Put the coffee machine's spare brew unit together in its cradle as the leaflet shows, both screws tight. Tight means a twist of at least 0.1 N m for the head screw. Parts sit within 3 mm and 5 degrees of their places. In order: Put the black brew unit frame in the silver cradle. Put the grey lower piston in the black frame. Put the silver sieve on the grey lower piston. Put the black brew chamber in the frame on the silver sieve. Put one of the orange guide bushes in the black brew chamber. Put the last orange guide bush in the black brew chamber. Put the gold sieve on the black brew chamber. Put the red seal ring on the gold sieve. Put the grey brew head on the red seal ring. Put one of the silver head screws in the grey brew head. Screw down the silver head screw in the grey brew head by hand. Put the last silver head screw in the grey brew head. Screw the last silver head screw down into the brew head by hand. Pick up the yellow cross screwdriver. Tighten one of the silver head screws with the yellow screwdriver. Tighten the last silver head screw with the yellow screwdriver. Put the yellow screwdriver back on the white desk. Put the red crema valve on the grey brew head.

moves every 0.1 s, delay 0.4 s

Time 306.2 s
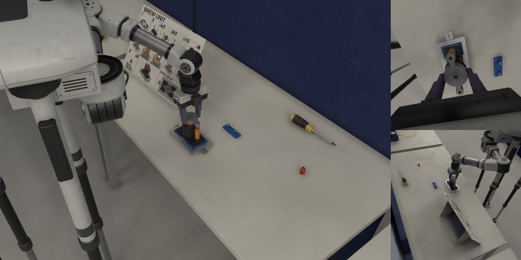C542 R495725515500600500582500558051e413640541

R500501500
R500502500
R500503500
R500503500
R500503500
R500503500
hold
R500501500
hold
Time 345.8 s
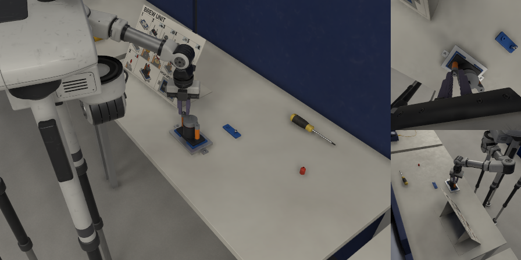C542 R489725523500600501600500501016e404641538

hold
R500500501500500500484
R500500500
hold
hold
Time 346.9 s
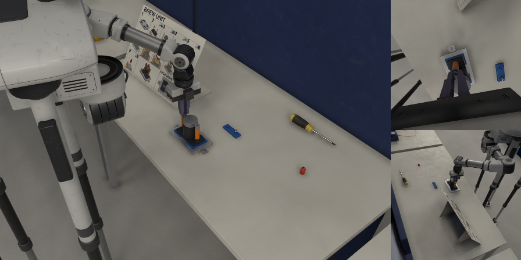C542 R489725523499600500586500551010e404640538

R500500500500558499500
R501500500500558499500
R502500500500559499500
R502501499500559500500
R502501499499559500500e499508502
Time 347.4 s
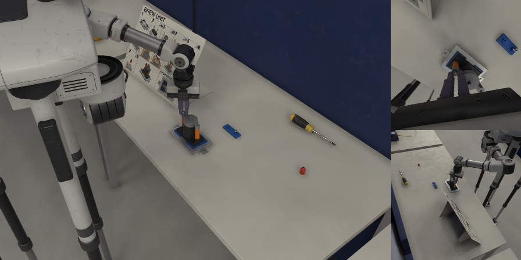C542 R489725523499600501599501484010e404641538

R503501498499559499500
R503502498499559499500
R503502497499559499500
R503502497499559500500
R504503497498559500500
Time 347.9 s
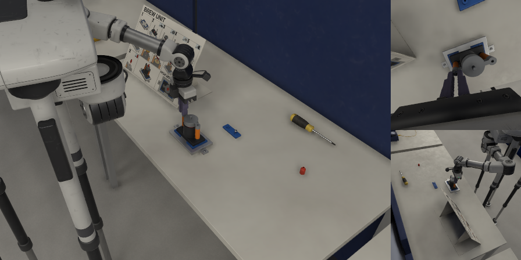C542 R489725524499600501540501408010e404643539

R504503497498559500500
R504504496498559499500
R503503496499559499500e498509501
R503503496498559499500
R502503495498559500500
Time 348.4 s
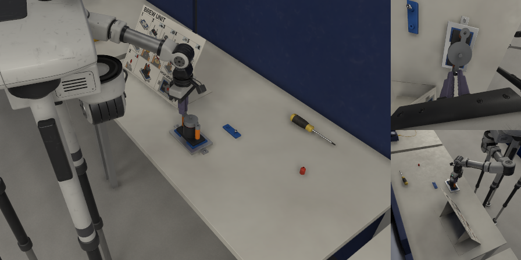C542 R489724524499600501443500418010e403644539

R502503495498559500500
R501503495499559500500
R501503496498559500500
R501503496498559500500
R501503496498559500500
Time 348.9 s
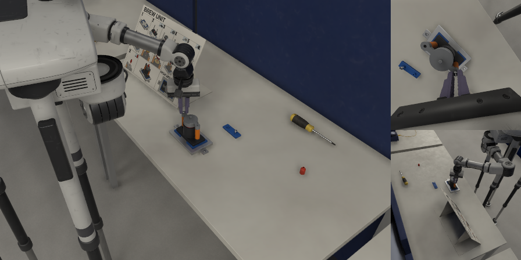C542 R490724524499600501400499504010e403646539

R501502496499559500500
R500502497499558500500e499505500
R500501497499546500500
R500501498499525500500
hold
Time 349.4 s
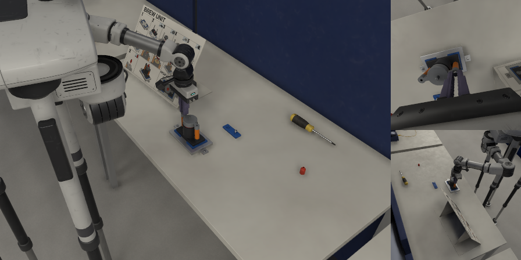C542 R490725523500600501451499587010e403647539

hold
hold
R500501498499500500514
R500501498499500500506
hold
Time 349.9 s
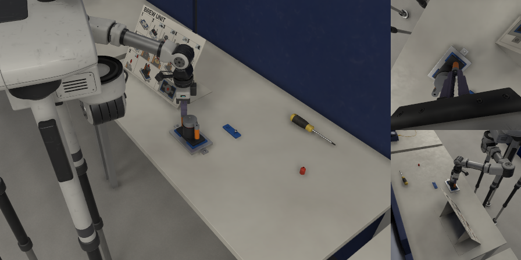C542 R489725523500600500501500600010e402648539

hold
hold
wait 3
R500500500500488500500
R500500500500466500500
R500500500500449500500
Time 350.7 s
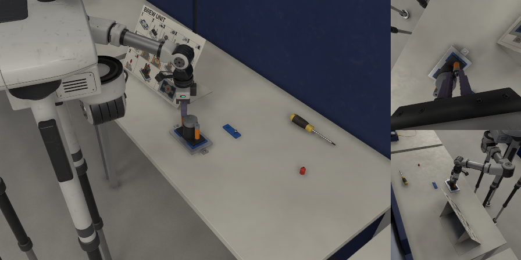C542 R489725523500600500501500600016e402648539

R500500500500442500500e501500500
R500500499500442500500
R500500499499442500500
R500500499499442500500
R500501499499441500500
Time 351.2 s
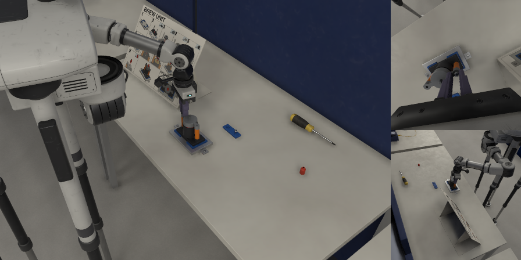C542 R490725523500600500454500589016e402647539

R500501499500441500500e501501501
R500500499500441500500
R500500500500442500500
R500500500500442500500
R500500501500441500500
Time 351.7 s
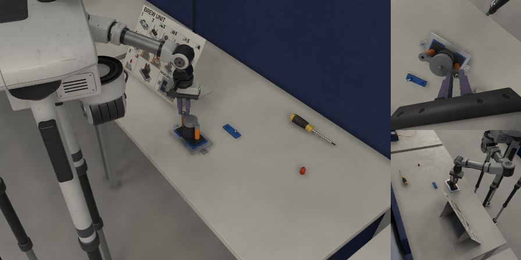C542 R490725523500600499400500508016e403646539

R500500500500441500500
R500500501500441500500
R500500500500442500500
R500500500500442500500
R500500500500442500500
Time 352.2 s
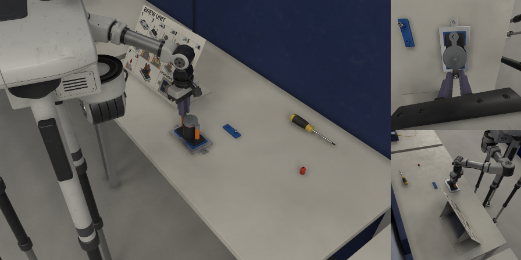C542 R490725523500600500440500420016e403645539

R500500500500441500500e500501500
R500500499500441500500
R500500499500441500500
R500500499500442500500
R501500499500442500500
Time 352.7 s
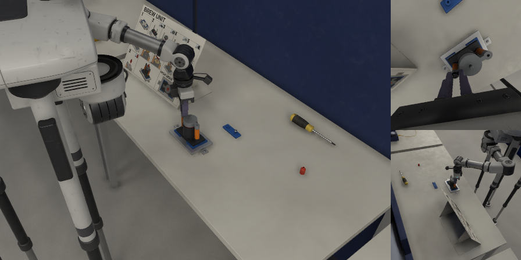C542 R490725523500600500536500407016e404643539

R501500499500442500500
R500500499500441500500
R500501499500441500500
R500501500500453500500
R500500500500475500500
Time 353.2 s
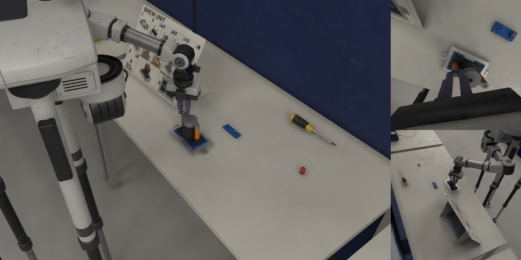C542 R489725523500600501598500481016e404642539

hold
R500500500
R500500500500500500484
hold
hold
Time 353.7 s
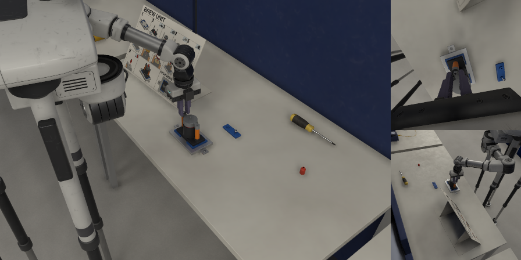C542 R489725523499600500586500551016e405640539

hold
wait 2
R500500500500513500500
R500500500500534500500
R500500500500551500500e497508501
R500500500500557500500
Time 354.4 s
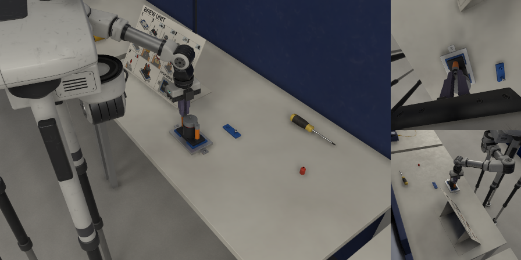C542 R489725523499600500586500551010e405640538

R500500500500558499500
R501500500500559499500
R502500500499559499500
R502500500499559500500
R502501499499559499500
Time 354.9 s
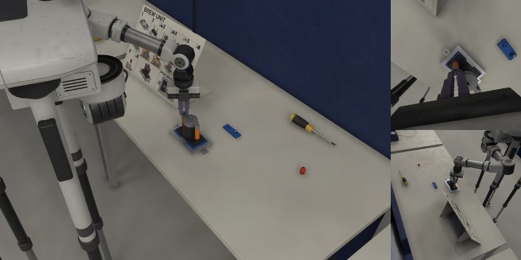C542 R489725523499600501600501495010e404642539

R502502498500559499500
R502502497499559499500
R503502497499559500500e500509502
R504502497499559500500
R504503497499559499500
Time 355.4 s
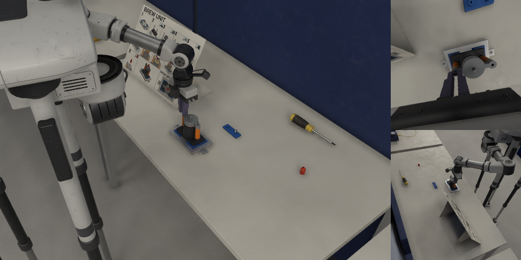C542 R489725524499600501549501413010e403643539

R504503496498559499500
R503503496498559499500
R503503496498559499500
R503503495498559499500
R502503495498559500500
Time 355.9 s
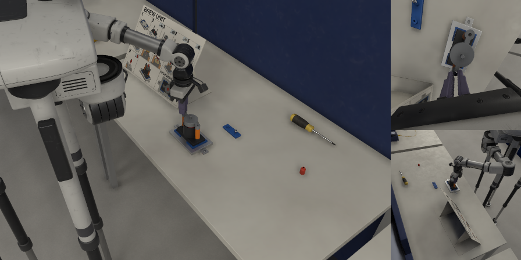C542 R489724524499600501452501412010e403645539

R502503495498559500500
R501503495498559500500
R501503496499559500500
R501503496499559500500e499508501
R501502496499559500500
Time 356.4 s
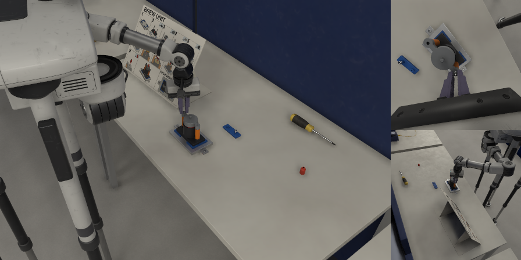C542 R490724524500600501400500494010e403645539

R501502496498559500500
R501502497499559500500
R500501497499546500500
R500501498499525500500
hold
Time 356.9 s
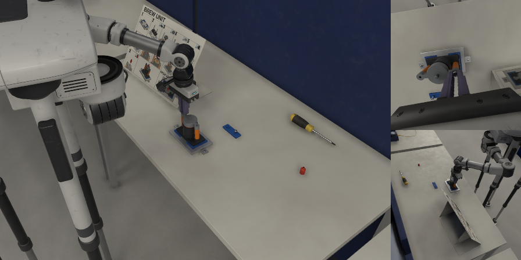C542 R490725523500600501442499581010e402647539

hold
hold
R500501498500500500514
R500501498500500500506
hold
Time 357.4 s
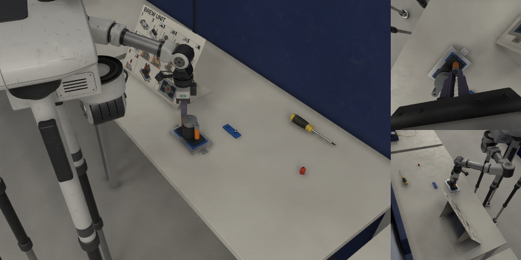C542 R489725523500600500501500600009e402648539

hold
hold
hold
R500500500499487500500
R500500500499466500500
R500500500500449500500
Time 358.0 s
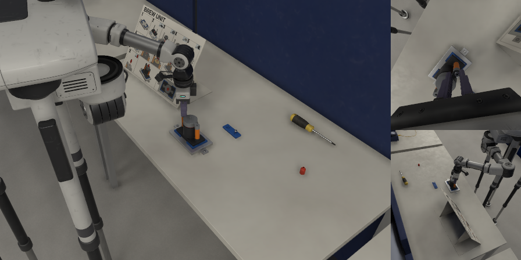C542 R489725523500600500501500600020e402648539

R500500499500442500500e501499500
R500500499500442500500
R500501499499442500500
R500501499499441500500
R500500499499441500500e501501500
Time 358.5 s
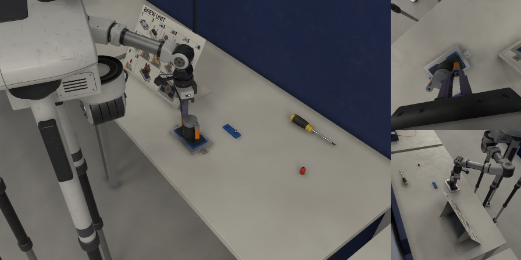C542 R490725523500600500463500593016e402647539

R500500499500441500500
R500500500500442500500
R500500500500442500500
R501500500500441500500
R501501500500441500500
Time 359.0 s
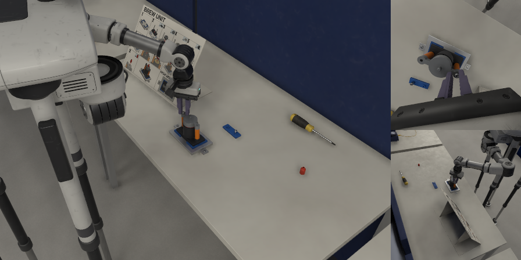C542 R490725523500600500402500518015e403647539

R500501500500442500500e500500500
R500501500500442500500
R500501500500441500500
R500501500500441500500
R500501499500441500500
